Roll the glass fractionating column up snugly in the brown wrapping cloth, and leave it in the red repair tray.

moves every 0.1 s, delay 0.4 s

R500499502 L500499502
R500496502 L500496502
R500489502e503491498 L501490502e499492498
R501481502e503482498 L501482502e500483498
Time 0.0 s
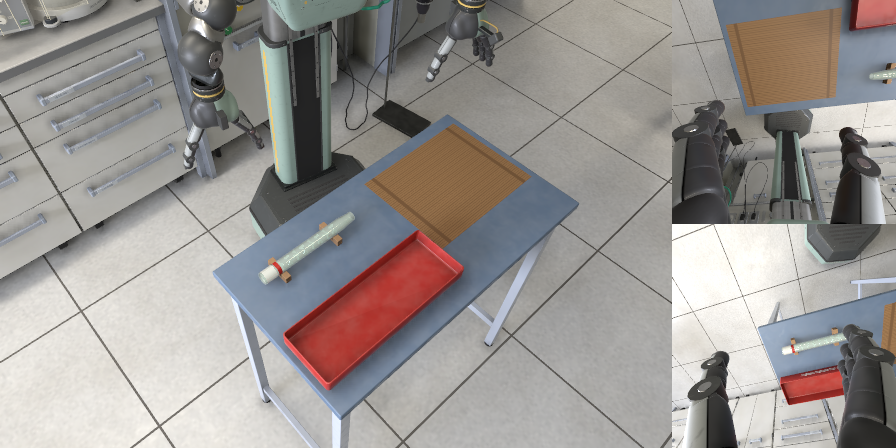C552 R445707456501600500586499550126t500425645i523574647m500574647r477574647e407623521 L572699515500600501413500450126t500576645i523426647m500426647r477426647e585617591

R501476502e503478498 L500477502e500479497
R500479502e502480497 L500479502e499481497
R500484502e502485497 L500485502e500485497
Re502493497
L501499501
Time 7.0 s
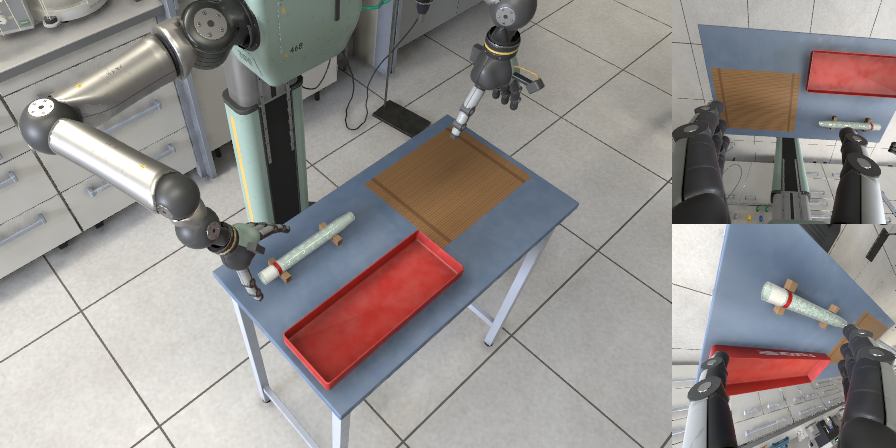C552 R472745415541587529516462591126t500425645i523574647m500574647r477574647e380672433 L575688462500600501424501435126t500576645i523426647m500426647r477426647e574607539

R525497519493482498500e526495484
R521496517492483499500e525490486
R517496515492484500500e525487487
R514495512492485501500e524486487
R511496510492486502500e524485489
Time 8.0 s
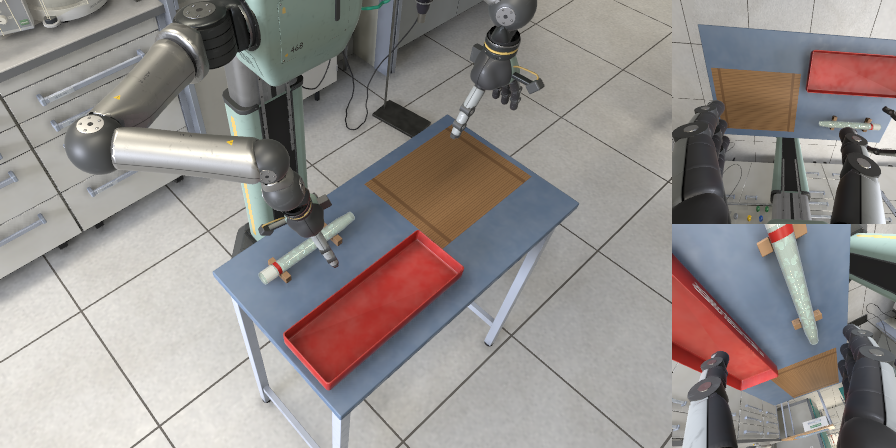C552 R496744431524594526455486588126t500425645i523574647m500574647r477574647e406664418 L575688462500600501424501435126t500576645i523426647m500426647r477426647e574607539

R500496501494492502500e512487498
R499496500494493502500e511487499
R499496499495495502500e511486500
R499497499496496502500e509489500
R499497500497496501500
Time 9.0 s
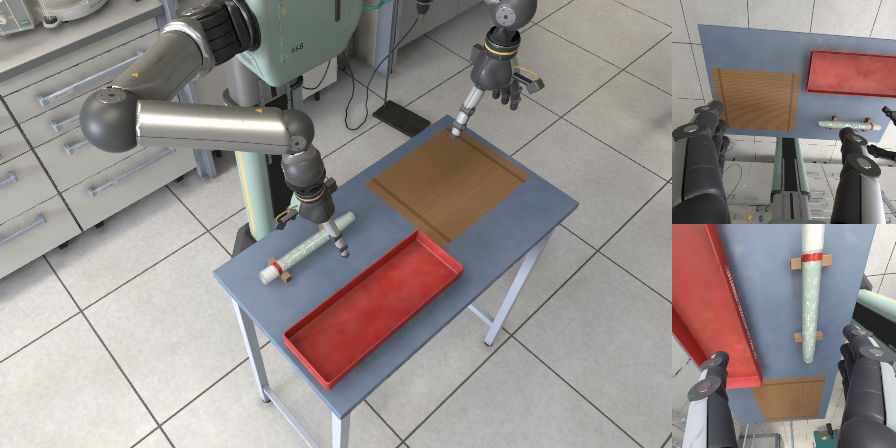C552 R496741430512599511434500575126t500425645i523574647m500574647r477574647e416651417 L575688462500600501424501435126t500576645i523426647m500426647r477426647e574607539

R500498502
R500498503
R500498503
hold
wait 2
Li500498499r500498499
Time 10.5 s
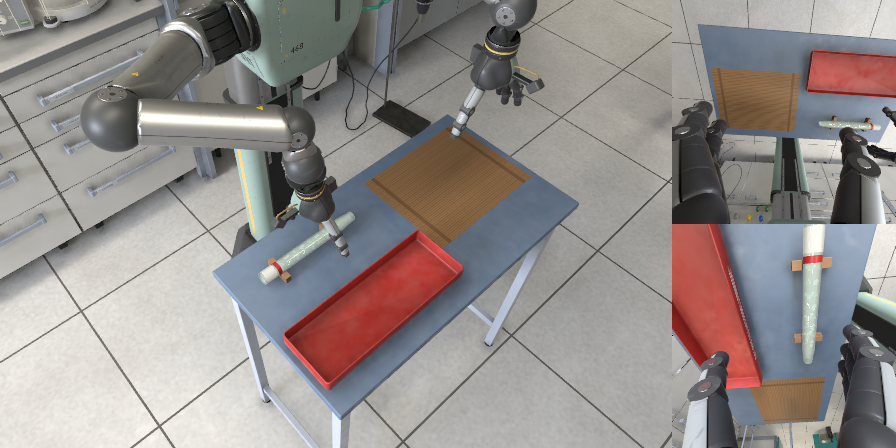C552 R496741431512599511434500575126t500425645i523574647m500574647r477574647e417650417 L575688462500600501424501435126t500576645i523409638m500426647r477409638e574607539

Rt500503500i500496500m500496500r500496500 L500502505t500496500m500504500
R499500502t500507500i500493500m500493500r500493500 L501506509t500493500m500507500r500499500
R498502504t500510500i500490500m500490500r500490500 L502513517500499500500t500490500m500510500
R497503505t500511500i500490500m500490500r500490500 L502520525t500489500m500510500
R497504506t500509500i500490500m500490500r500490500e500499500 L503526533499499500500t500491500m500511500
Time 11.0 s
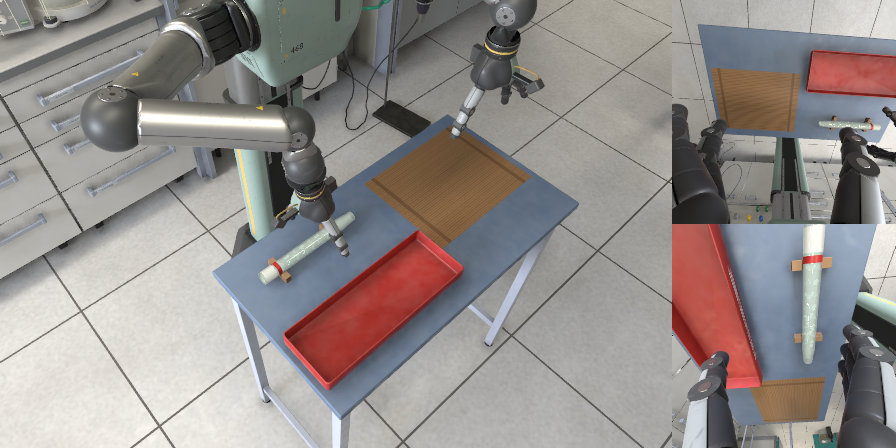C552 R496741431512599511434500575126t500425645i523574647m500574647r477574647e417650417 L575688462500600501424501435126t500576645i523398629m500426647r477398629e575607539

R496505507t500507499i500490499m500490499r500490499 L504531539499498500500t500492500m500511500
R496505507t500506499i500489499m500489499r500489499 L504533541500498500500t500494500m500511500
R495506506t500506500i500489500m500489500r500489500 L503535541500498500500t500494500m500511500
R495507506t500507500i500489500m500489500r500489500 L503535541500498500500t500494499m500511500e521515526
R495507506t500508499i500489500m500489500r500489500 L504534541500498500500t500493499m500511500e519515526
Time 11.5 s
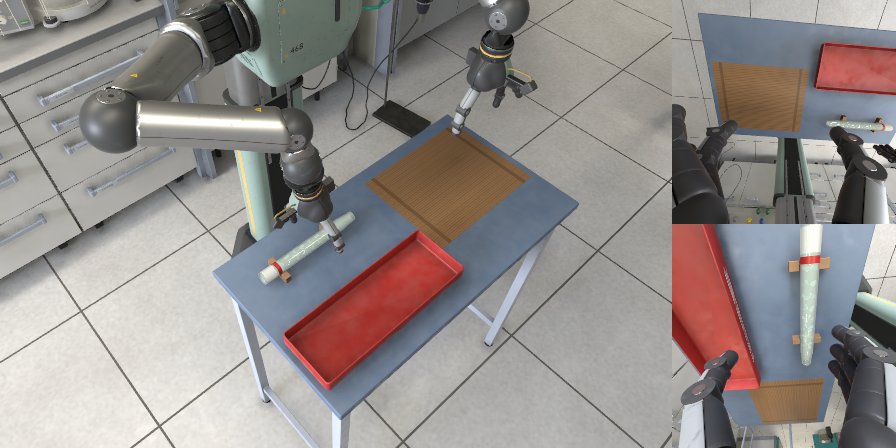C552 R494743432512599511434500575103t500438646i523559647m500559647r477559647e416651417 L576699474500600500425500434103t500562646i523398629m500441647r477397629e586611551

R495506506t500509500i500488500m500488500r500488500 L503534542500498501500t500492499m500511500e518518526
R495506507t500510500i500488500m500488500r500488500 L503535542500498501500t500491500m500512500e521528527
R495506507t500510500i500495500m500495500r500495500 L504535541500498500500t500491500m500512500e521533527
R495506506t500510500i500495500m500495500r500495500 L505534541500498499500t500491500m500505500
R495505506t500510500 L503534541500498500500t500491500m500505500e516533529
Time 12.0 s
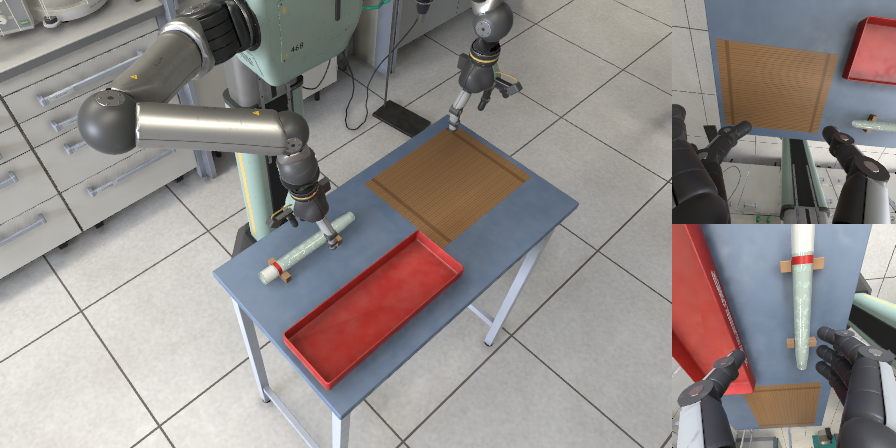C552 R492747435512599511434500575078t500447645i523542646m500542646r477542646e414653417 L579718496500600500428500431078t500553645i523398629m500458647r477397629e598620566

R495506506t500510500 L503534541500498500500t500491500m500503500e514536531
R495506506t500502500i500498500m500498500r500498500 L504535542500498500500t500490500e509534532
R494506506t500506499i500495500m500495500r500495500 L504535542500498499500e506533534
R494506506t500502500i500499500m500499500r500499500 L503534542500498499500t500497499i500500501m500507498r500501501e503539537
R495506506t500503500i500499500m500499500r500499500 L503534541500498500500t500499500m500501500r500500499e498540539
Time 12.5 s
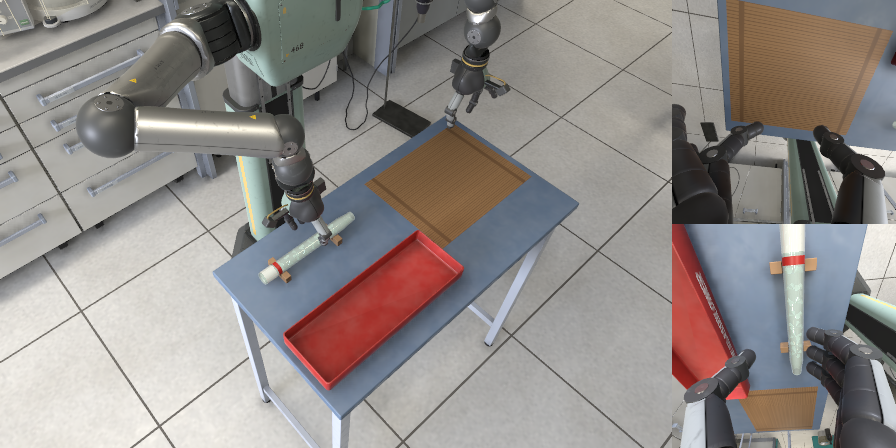C552 R490750438512599510434500575056t500460645i523533647m500533647r477533647e413655417 L581737518499600500431500428055t500541645i523398629m500469647r477397629e607638583

R496506506i500502500m500502500r500502500 L503532538501498500500t500497500e495538538
R496505505 L502527533t500497500m500502500r500500499e493531535
R496504503t500501500 L502521526500499499500t500492499i500503502m500510498r500501500e491526528
R497502502 L501513517t500498500i500500499m500499500r500496497
R497502501 L500507510500499500500t500498500i500499499r500496496
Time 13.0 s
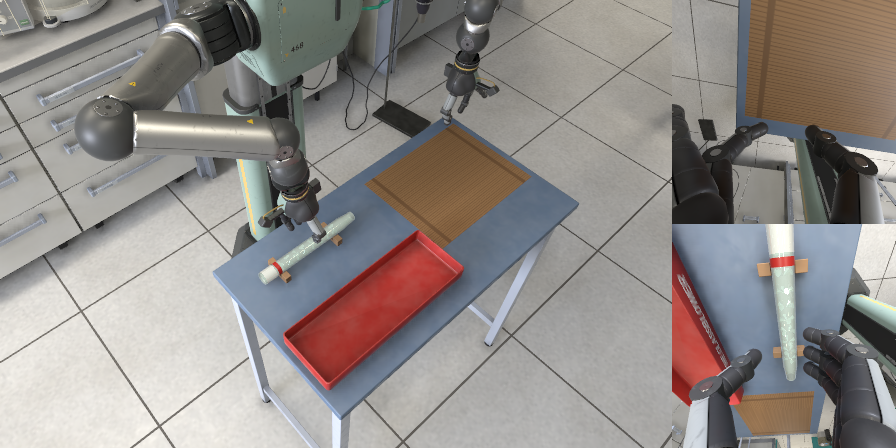C552 R487754441512599510434500575048t500465645i523530647m500530647r477530647e412657417 L584756540500600500433500426043t500534645i523397629m500474646r477399630e608658605

Lr500496497
Lr500496496
L499500500
hold
R499499501
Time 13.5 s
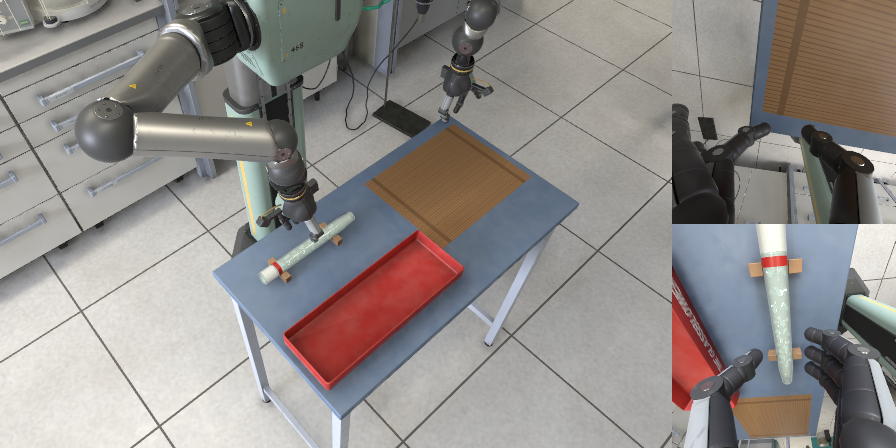C552 R486756442512599511434500575048t500466645i523532647m500532647r477532647e411658417 L585765550500600500435500424038t500530645i523398629m500474646r477401633e604666615

hold
R498499500 L499498500
hold
hold
L499499501
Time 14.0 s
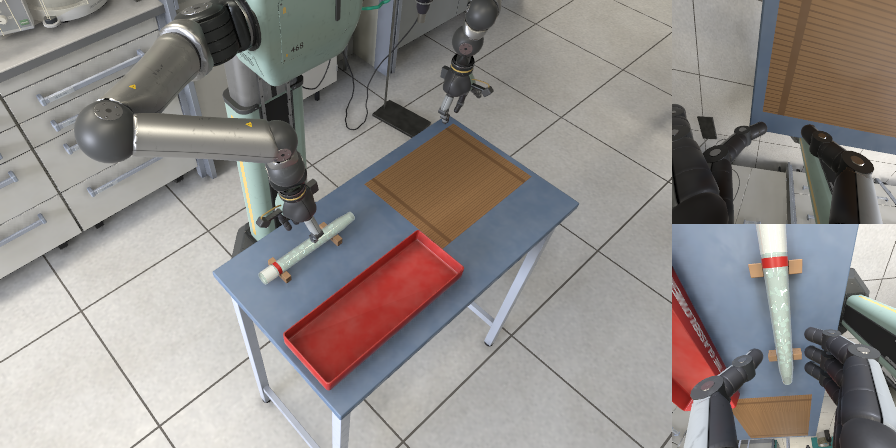C552 R486756442512599511434500575048t500466645i523532647m500532647r477532647e411658417 L585765550500600500435500424039t500529645i523397629m500473647r477398629e604666615

hold
R499500501t500502500i500498500m500498500r500498500
R499504499t500503500
R497509498499499500500t500507499i500496500m500496500r500496500
R496516496t500502500i500499500m500499500r500499500
R495522496t500499500
R496525496t500498500
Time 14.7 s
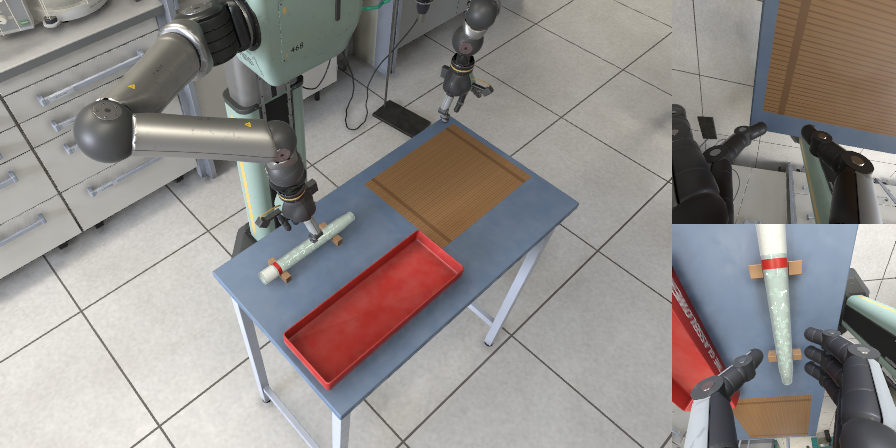C552 R486756442512599511434500575046t500467645i523531647m500531647r477531647e411658417 L584764550500600500434500424039t500529645i523397629m500473647r477398629e604666615

R497524498e501516498
R498520500e502517499
R499515501500500500500e503509498
R499510501e503506499
R500505500e503503499
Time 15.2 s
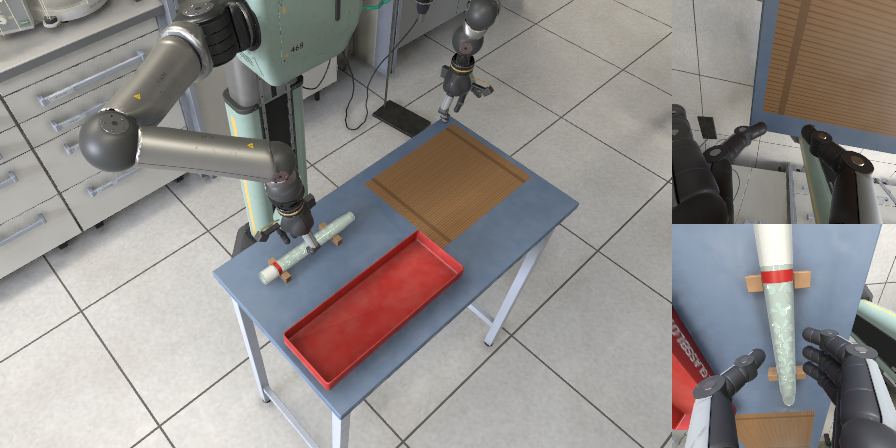C552 R484768440512599510433500574043t500469645i523529647m500529647r477529647e412665416 L584764549500600500435500424039t500529645i523397629m500473647r477398629e604666615

Re500502500
hold
hold
hold
Rt500502500i500498500m500498500r500498500
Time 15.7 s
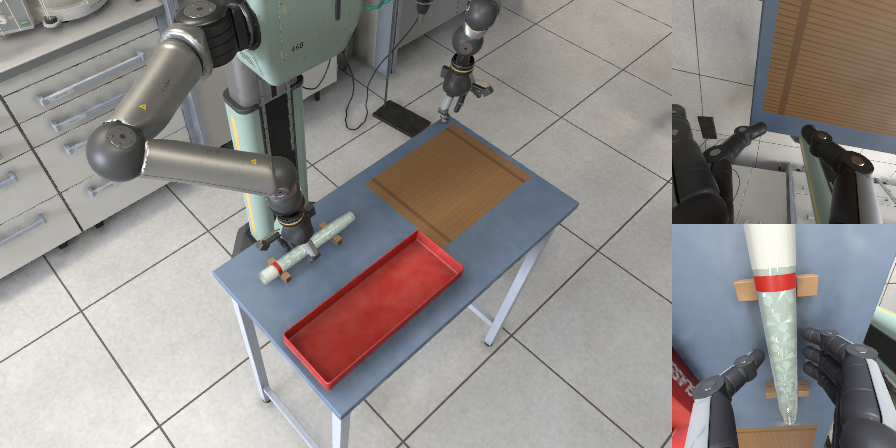C552 R484773439512599510433500574044t500468645i523530647m500530647r477530647e413668416 L585764549500600500435500424039t500529645i523397629m500473647r477398629e604666615

Rt500505500i500494500m500494500r500494500
Rt500509500i500491500m500491500r500491500
Rt500511500i500490500m500490500r500490500
Rt500503500i500499500m500499500r500499500
Rt500506498i500498499m500498499r500498499
Rt500510496i500495498m500495498r500495498
Rt500512496i500494498m500494498r500494498
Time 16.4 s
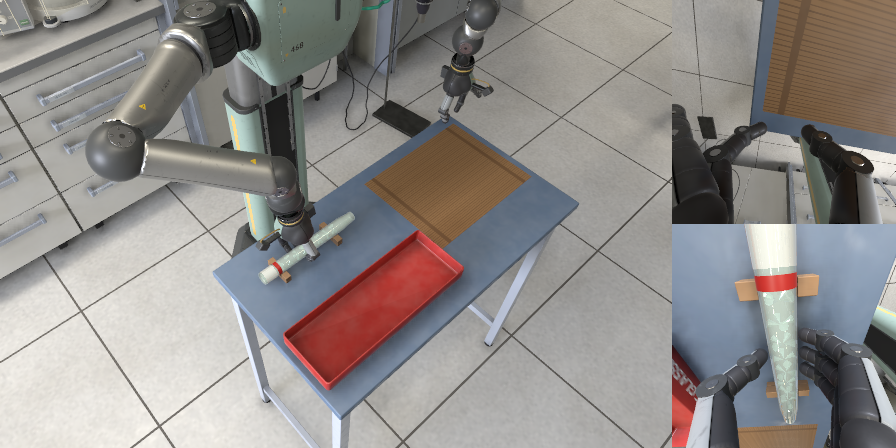C552 R484773439512599510433500574030t500475645i523522647m500522647r477522647e412668416 L584764550500600500435500424039t500529645i523397629m500473647r477398629e604666615

Rt500512496i500493498m500493498r500493498
hold
Ri500493498m500493498r500493498
hold
hold
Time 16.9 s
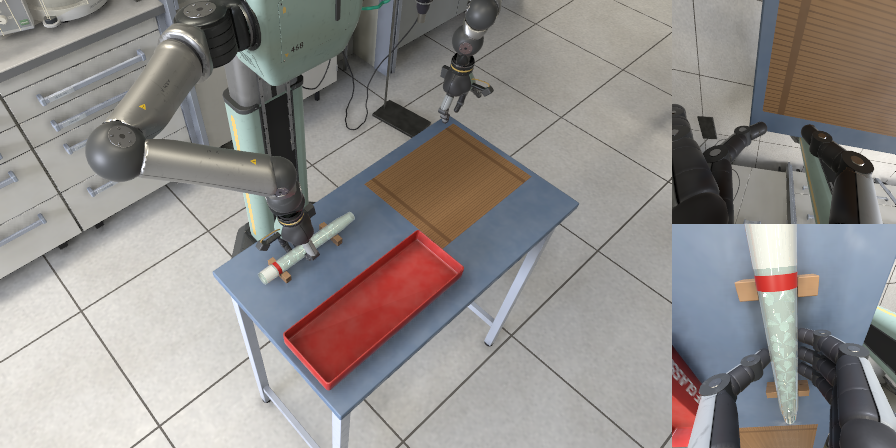C552 R484773439512599510433500574027t500477644i523522646m500522646r477522646e412668416 L584764550500600500435500424039t500529645i523397629m500473647r477398629e604666615

R499495501
R500491501
R504484504
R510479509
R520480516
R529483524
R536489529e551490492
R541495534
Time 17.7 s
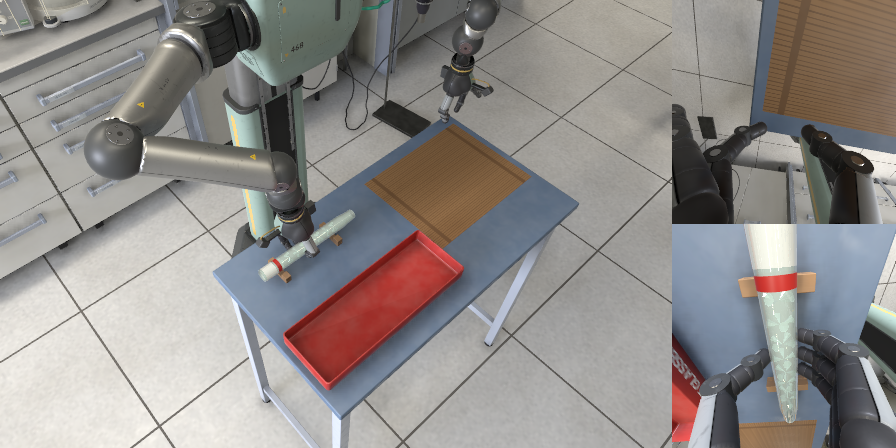C552 R485768441512599510433500574027t500477644i523522646m500522646r477522646e414665415 L584764549500600500435500424039t500529645i523397629m500473647r477398629e604666615

R543499535
R543500536
R543499536e562500509
R543499536e559501513
R543499535e557502518
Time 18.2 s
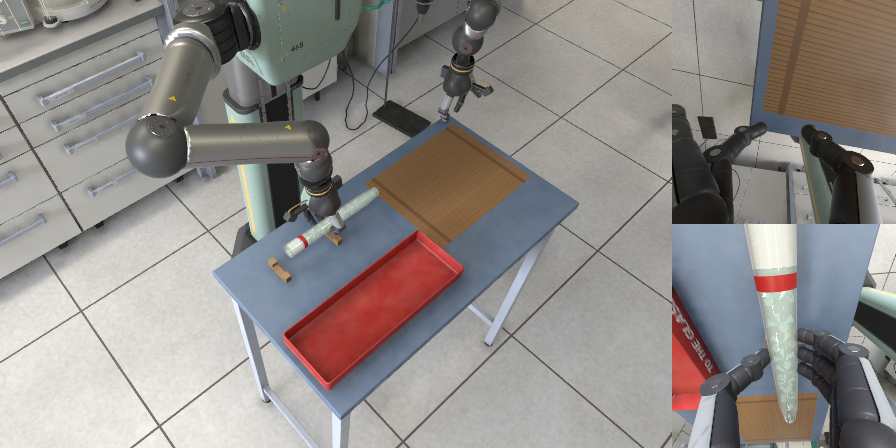C552 R504763455511599510433500574027t500477644i523522646m500522646r477522646e442662412 L585765549500600500435500424039t500529645i523397629m500473647r477398629e604666614

R543500535e553506521
R543500536e551505525
R542500536501500499500e546505526
R543499535e544504530
R542500535e542506533
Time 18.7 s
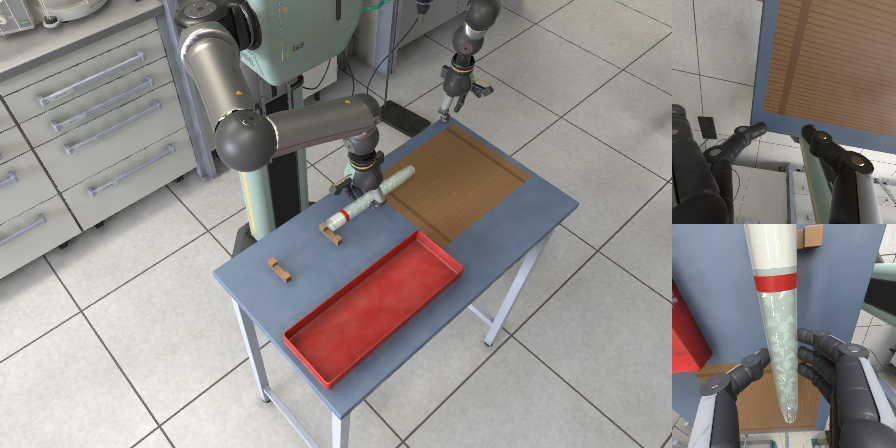C552 R525763472511599510433500574027t500477644i523522646m500522646r477522646e469663418 L585765550500600500435500424039t500529645i523397629m500473647r477398629e604666615

R541502534e540506537
R539501532
R534505529 L498499500
R528508524
R520507517
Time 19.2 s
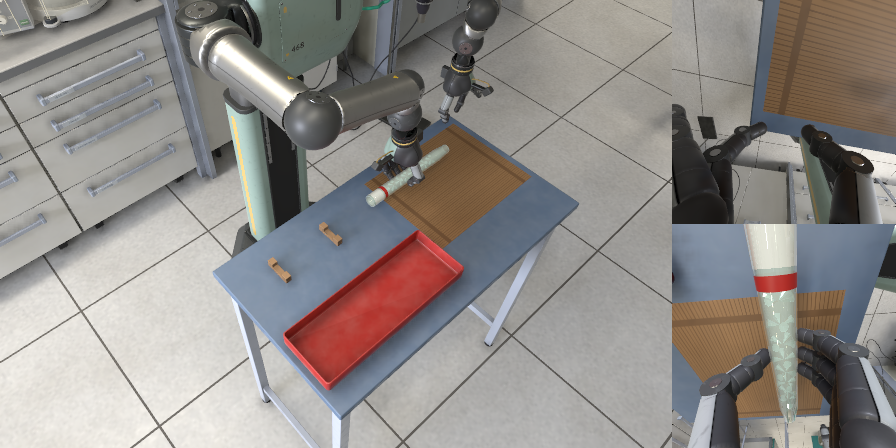C552 R552764493511599511433499574027t500477644i523522646m500522646r477522646e499666438 L585765550500600500434500424039t500529645i523397629m500473647r477398629e604667615

R511505510
R504502504
hold
hold
hold
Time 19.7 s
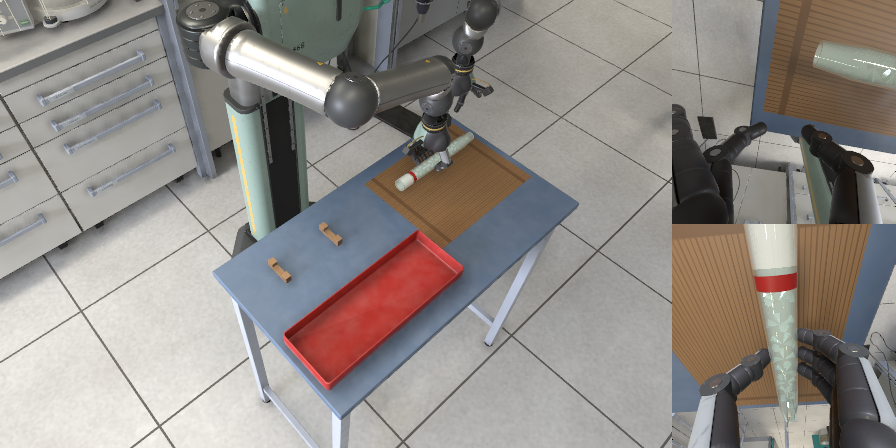C552 R568768506511599511433499574027t500477644i523522646m500522646r477522646e510670452 L585765550500600500435500424039t500529645i523397629m500473647r477398629e604666614

hold
hold
R498499499
hold
hold
hold
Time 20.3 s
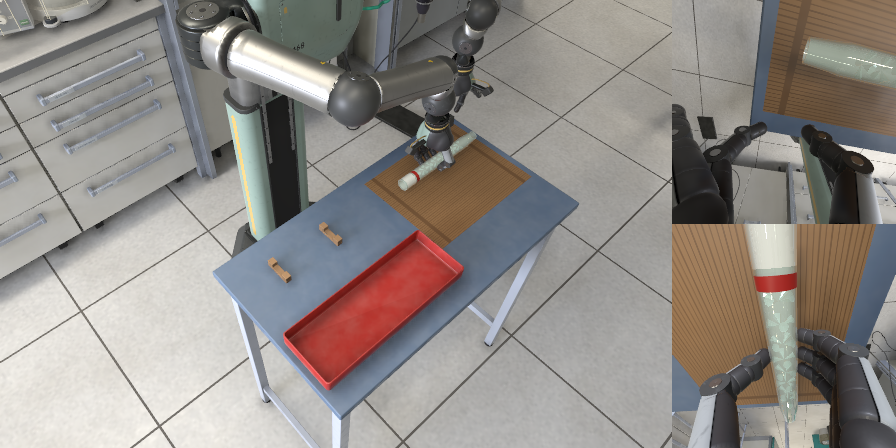C552 R569768507511599511433500574027t500477644i523522646m500522646r477522646e510670452 L585765550500600500435500424039t500529645i523397629m500473647r477398629e604666614

R499501500
R498505499
R497509499
R497511498
R498510498
R499508499
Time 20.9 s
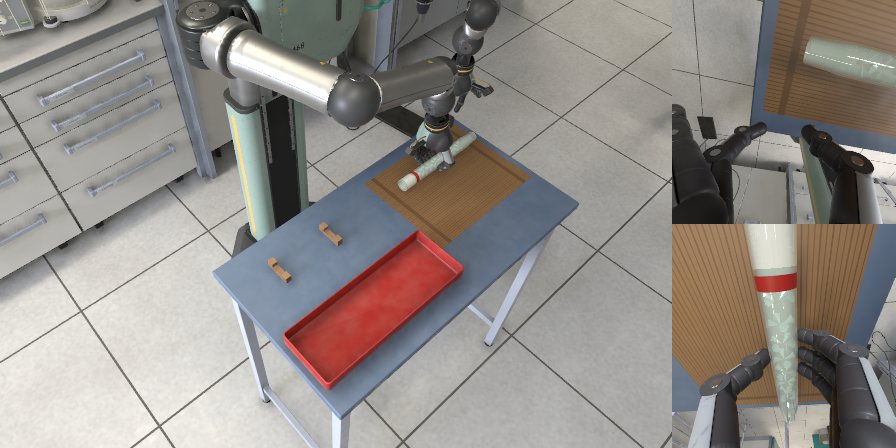C552 R569769506511599511433500574027t500477644i523522646m500522646r477522646e510671452 L585765550500600500435500424039t500529645i523397629m500473647r477398629e604666614

R499505500
R498503500
hold
hold
hold
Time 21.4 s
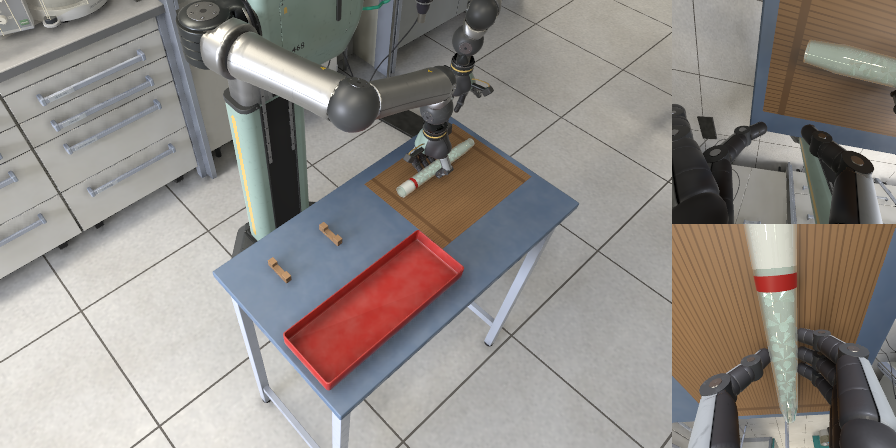C552 R568774506511599511433500574027t500477644i523522646m500522646r477522646e510674452 L585765550500600500435500424039t500529645i523397629m500473647r477398629e604666614

Rt500506498i500497499m500497499r500496499
Rt500499500i500499500m500499500r500499500
Ri500501500m500501500r500501500
hold
Rt500500499i500502500m500502500r500502500
Rt500499500
Rt500495500i500505500m500505500r500505500
Rt500494500i500505500m500505500r500506500
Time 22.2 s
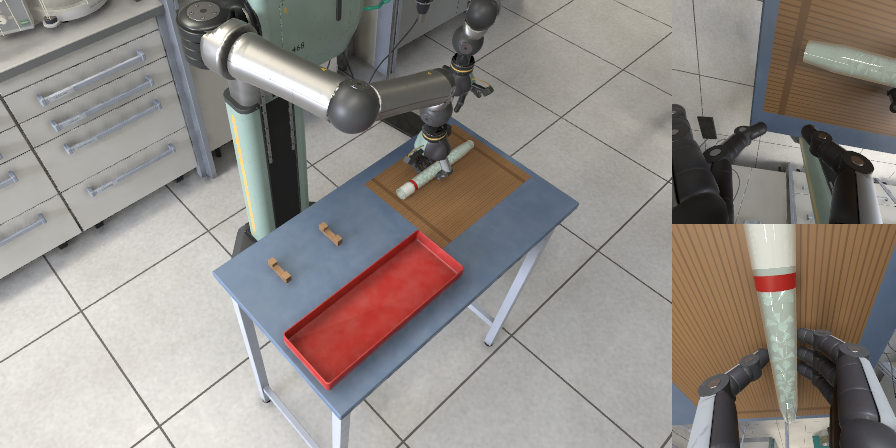C552 R568775506511599511433500574030t500475645i523523646m500523646r477523646e510675452 L585765550500600500435500424039t500529645i523397629m500473647r477398629e604666614

Ri500505500m500505500
Rt500497500
R499498500
R499496500
R498492501
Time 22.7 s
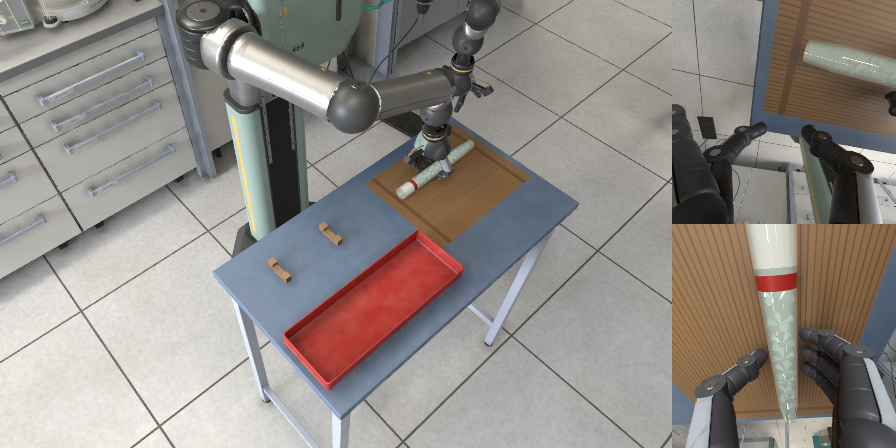C552 R568775506511599511433500574040t500470644i523528646m500528646r477528646e510675452 L585765550500600500435500424039t500529645i523397629m500473647r477398629e604666614

R498486501
R497482502
R495479504
R494481505
R495486504
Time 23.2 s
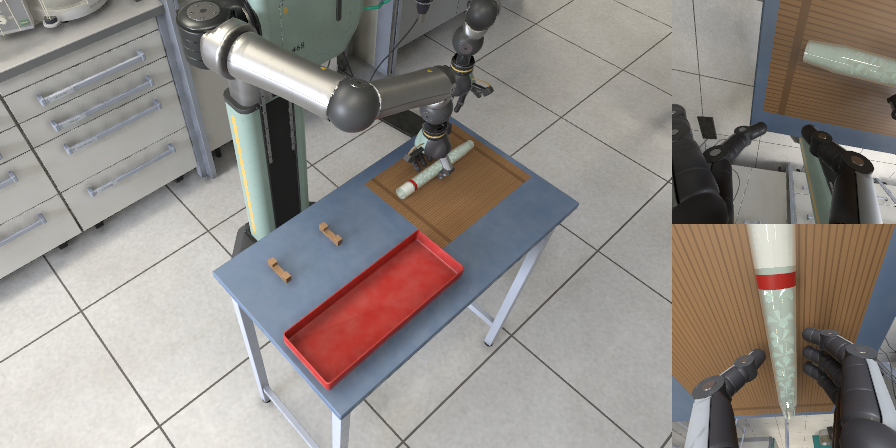C552 R568772506511599511433500574043t500469644i523529646m500529646r477529646e510673451 L585765550500600500435500424039t500529645i523397629m500473647r477398629e604666614

R497491503
hold
hold
hold
Rt500497502i500504501m500502501r500504501
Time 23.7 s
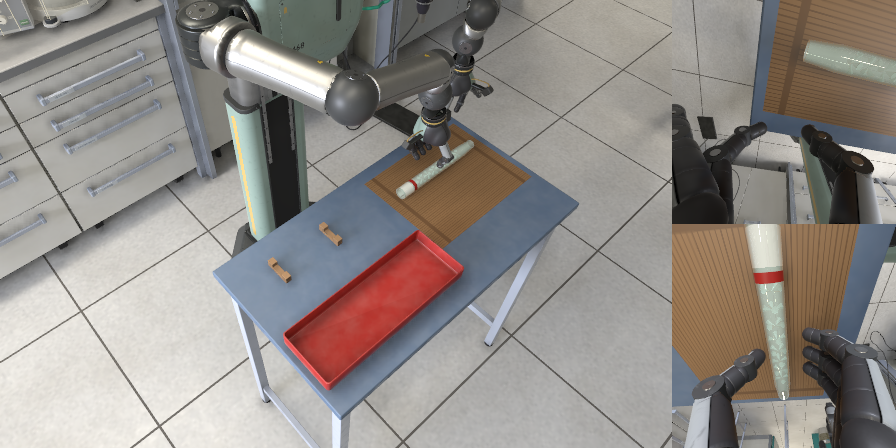C552 R566764508512599511433500574043t500469644i523529646m500529646r477529646e509668451 L584765550500600500435500424039t500529645i523397629m500473647r477398629e604666614

Rt500487504i500519503m500513503r500517502
Rt500475504i500545499m500528503r500543500
Rt500464501i500560488m500538500r500557491
Rt500468498i500549484m500532497r500549485
Rt500478496i500531483m500520496
Rt500488497i500515488r500513491
